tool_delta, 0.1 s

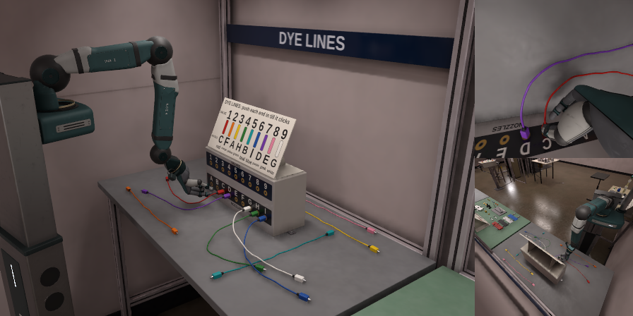R -111 670 1518, 96 28 -1, -24 85 46, 6, tips 17 33 123, 16 63 125, 7 45 63. Base. Camera 737, 0 34 94, 100 1 0

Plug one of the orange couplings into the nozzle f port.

R512473462504509516507t499494501i500503500m500500505 B500500500
